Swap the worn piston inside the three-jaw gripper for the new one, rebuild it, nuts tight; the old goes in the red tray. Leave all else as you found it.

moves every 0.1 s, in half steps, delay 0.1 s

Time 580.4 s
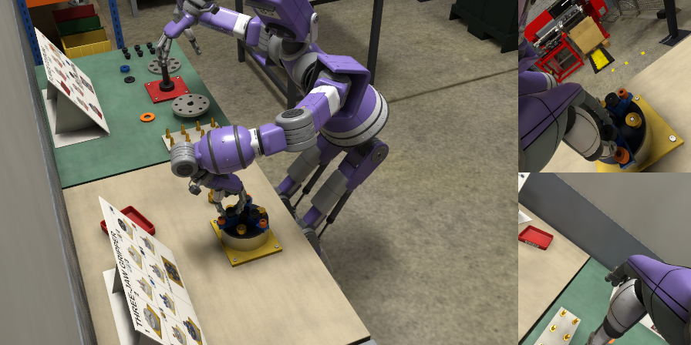C540 R434719659500600500410500457096t515488623i521606624m504606625r487607622e434711729 L475771537500600500406500465023t515474624i524435626m506436626r490460566e519712546

L499500498500456500500t502483495i499505498m500505497r500500498e507500499
L499502498500416500500t503470489i498511496m499511494r500500497
L500500497500388500500t505464484i498516494m499516492e537508486
L502500499500380500500t505467486i498517494m499517492r500500497
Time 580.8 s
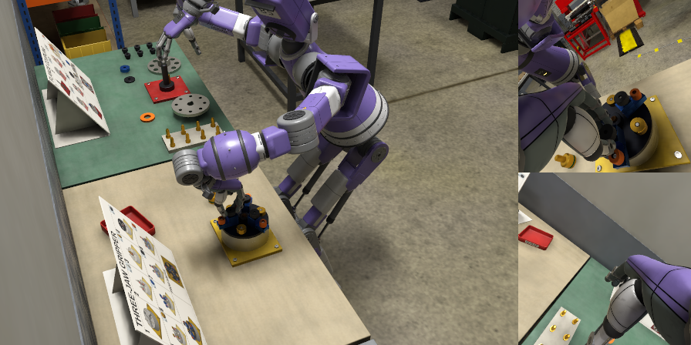C540 R434719659500600500410500457096t515488623i521606624m504606625r487607622e434711729 L475772537500600500429500430019t514470624i524436625m506437625r490460564e520713546

L502500499500378500500t505467486i498518494r500500497
L502500499500378500500e602506478
L502500499501378502500r500500497
L500500500500378503500
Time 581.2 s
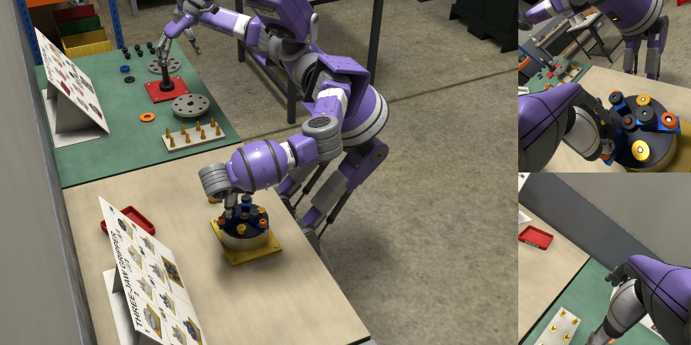C540 R434719659500600500410500457096t515488623i521606624m504606625r487607622e434711729 L475771537501600500507499400017t513469624i525437625m506438625r490460561e535715541

L502500499500378503500
L503500500501378502500t507467485r500499498
L501500502501384502500
L500500503500394503500
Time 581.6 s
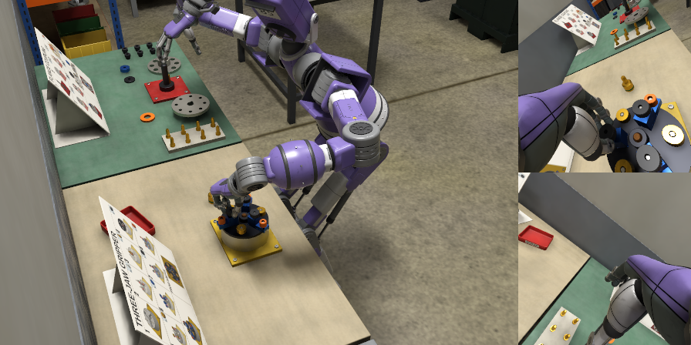C540 R434719659500600500410500457096t515488623i521606624m504606625r487607622e434711729 L475771537501600500581499441017t513469624i525437625m506438625r490459558e560719540

L500500503498400501500t507467485i496517493r500499499
L501500502498402501500
L500500500498402501500
L498500501498402501500t507467485i496518493r500499499
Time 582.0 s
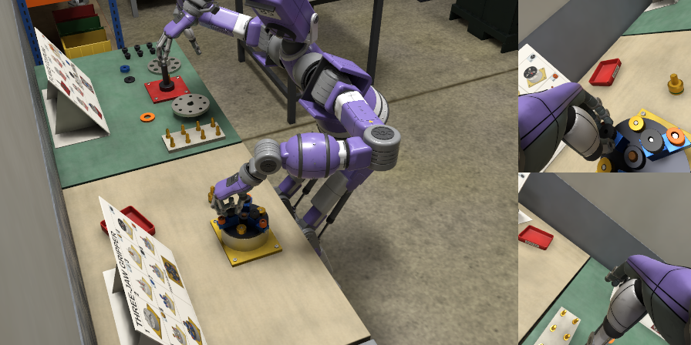C540 R434719659500600500410500457096t515488623i521606624m504606625r487607622e434711729 L475771537501600500600499508017t514469624i525436625m506438624r490458557e573724543

L498500501498400501500
L498500501498394501500
L497500500500386500500
L496500501499380498500
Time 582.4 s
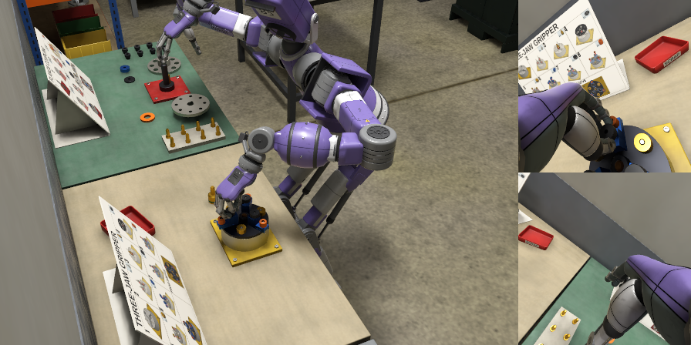C540 R434719659500600500410500457096t515488623i521606624m504606625r487607622e434711729 L476771537500600501570500571017t515469624i524436625m506438624r490457556e570723542

L496502501499378498500
L497500500499376498500e373456500
L497500500499376498500
L497500500498390497500
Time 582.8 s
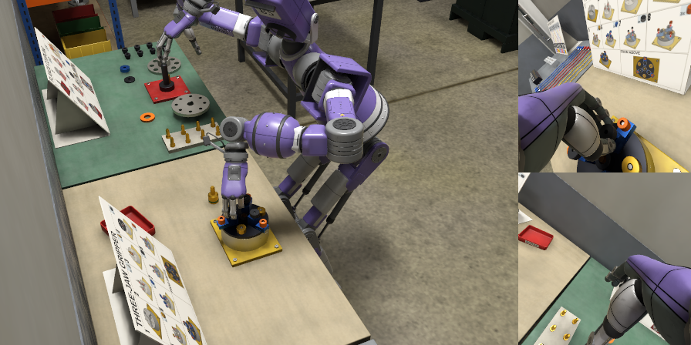C540 R434719659500600500410500457096t515488623i521606624m504606625r487607622e434711729 L475771537499600501492499600017t515470624i524436625m505439624r490457556e549716540

L497500500498434497500
hold
L499500498499496498500
hold
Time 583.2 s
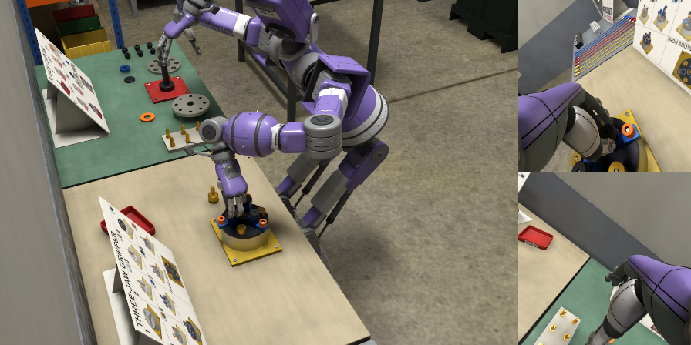C540 R434719659500600500410500457096t515488623i521606624m504606625r487607622e434711729 L475771537500600500453500588017t514470624i524436625m505439624r490457556e535714541

Lm500514494
L500500500500500500500
hold
hold
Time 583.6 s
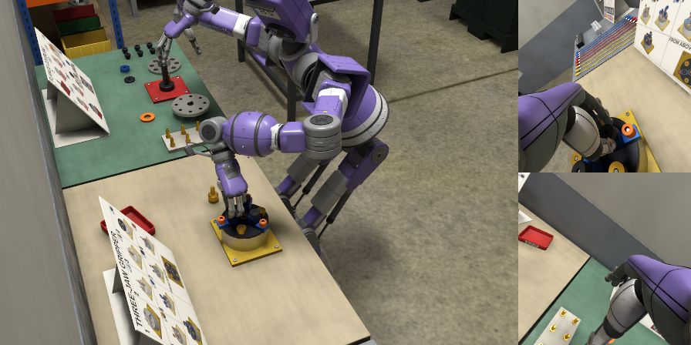C540 R434719659500600500410500457096t515488623i521606624m504606625r487607622e434711729 L475771537499600500452500588017t515470624i524436625m506439625r490457556e535714541

hold
L500500500500500500500
hold
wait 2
L499500498500504500500t505471488i497516494m500512494
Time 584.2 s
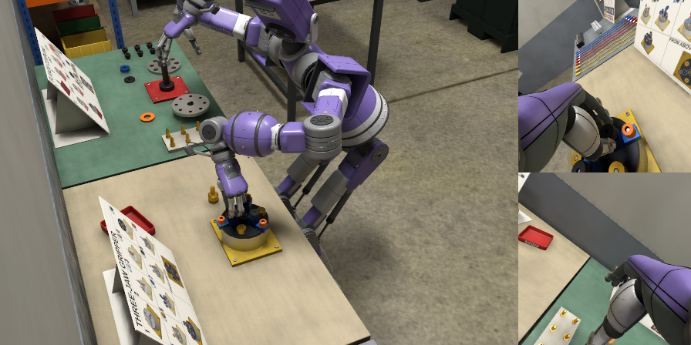C540 R434719659500600500410500457096t515488623i521606624m504606625r487607622e434711729 L475771537499600500453500588017t515470624i524436625m506439625r490457556e535714541

L498500497502510499500t502487496i499507498m500505498e506490501
L498498497500520500500t500501500i500499500m500499500
L498498497500534500500e524488499
L499498498500568500500t500501500i500498500m500498500
